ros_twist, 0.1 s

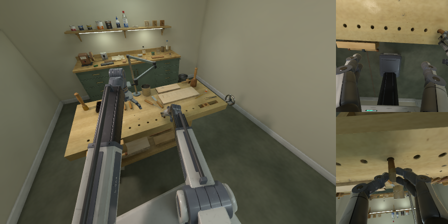R 708 -294 65, 64 6 -76, -2 100 6, 10, tips 0 -13 145, 12 14 146, -12 15 146. L 639 -11 271, 0 0 -100, 0 -100 0, 126, tips 0 75 145, 12 -74 147, -12 -74 147. Camera 38 -33 771, 67 -29 -69, -39 -92 0

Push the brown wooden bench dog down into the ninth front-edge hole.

right_twist: {linear: {x: 0.000, y: 0.004, z: 0.002}, angular: {x: -0.05, y: 0.32, z: 0.00}}
right_gripper: {position: 0.000}
right_thumb: {thumb_x: 0.000, thumb_y: 0.000, thumb_z: 0.000}
right_index: {index_x: 0.000, index_y: 0.000, index_z: 0.000}
right_middle: {middle_x: 0.000, middle_y: 0.000, middle_z: 0.000}
left_twist: {linear: {x: 0.000, y: 0.000, z: 0.000}, angular: {x: 0.00, y: 0.00, z: 0.00}}
left_gripper: {position: 0.126}
left_thumb: {thumb_x: 0.000, thumb_y: 0.000, thumb_z: 0.000}
left_index: {index_x: 0.000, index_y: 0.000, index_z: 0.000}
left_middle: {middle_x: 0.000, middle_y: 0.000, middle_z: 0.000}
